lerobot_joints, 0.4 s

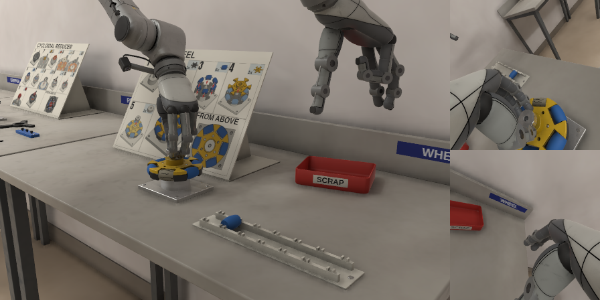R joints 67 57 -53 103 -125 80 -122, 652 -172 1016, 0 0 -100, 100 0 0, 104, tips 9 -10 133, 26 112 135, 7 113 135, -11 43 71. L joints 86 66 -109 127 96 -22 -25, 491 151 885, 0 1 -100, 0 100 1, 22, tips 16 -32 133, 26 -70 135, 6 -70 134, -11 -47 60. Torso joints 729. Camera 243 -661 1114, 39 88 -26, 91 -40 0
{"right_j1.pos": 67.0, "right_j2.pos": 56.8, "right_j3.pos": -52.6, "right_j4.pos": 103.1, "right_j5.pos": -124.7, "right_j6.pos": 80.1, "right_j7.pos": -122.4, "right_grip.pos": 100, "right_thumb_x.pos": 8.8, "right_thumb_y.pos": -10.1, "right_thumb_z.pos": 133.0, "right_index_x.pos": 25.8, "right_index_y.pos": 112.2, "right_index_z.pos": 134.9, "right_middle_x.pos": 6.5, "right_middle_y.pos": 112.7, "right_middle_z.pos": 135.3, "right_ring_x.pos": -10.8, "right_ring_y.pos": 43.4, "right_ring_z.pos": 71.4, "left_j1.pos": 86.5, "left_j2.pos": 66.5, "left_j3.pos": -108.9, "left_j4.pos": 127.2, "left_j5.pos": 95.5, "left_j6.pos": -22.5, "left_j7.pos": -25.2, "left_grip.pos": 21, "left_thumb_x.pos": 15.7, "left_thumb_y.pos": -32.2, "left_thumb_z.pos": 132.9, "left_index_x.pos": 26.2, "left_index_y.pos": -70.3, "left_index_z.pos": 134.9, "left_middle_x.pos": 5.7, "left_middle_y.pos": -69.8, "left_middle_z.pos": 134.2, "left_ring_x.pos": -11.3, "left_ring_y.pos": -46.7, "left_ring_z.pos": 60.2, "t1.pos": 729.5}

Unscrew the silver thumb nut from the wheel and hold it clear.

{"right_j1.pos": 66.9, "right_j2.pos": 56.9, "right_j3.pos": -52.6, "right_j4.pos": 103.2, "right_j5.pos": -124.7, "right_j6.pos": 80.0, "right_j7.pos": -122.4, "right_grip.pos": 100, "right_thumb_x.pos": 8.8, "right_thumb_y.pos": -9.9, "right_thumb_z.pos": 133.1, "right_index_x.pos": 25.9, "right_index_y.pos": 112.2, "right_index_z.pos": 134.9, "right_middle_x.pos": 6.5, "right_middle_y.pos": 112.7, "right_middle_z.pos": 135.4, "right_ring_x.pos": -11.5, "right_ring_y.pos": 43.4, "right_ring_z.pos": 72.0, "left_j1.pos": 66.1, "left_j2.pos": 70.9, "left_j3.pos": -95.0, "left_j4.pos": 134.1, "left_j5.pos": 41.9, "left_j6.pos": -32.8, "left_j7.pos": 36.5, "left_grip.pos": 6, "left_thumb_x.pos": 18.6, "left_thumb_y.pos": -68.1, "left_thumb_z.pos": 117.0, "left_index_x.pos": 23.3, "left_index_y.pos": -51.5, "left_index_z.pos": 127.8, "left_middle_x.pos": 5.8, "left_middle_y.pos": -52.0, "left_middle_z.pos": 126.4, "left_ring_x.pos": -11.6, "left_ring_y.pos": -47.0, "left_ring_z.pos": 60.2, "t1.pos": 729.8}
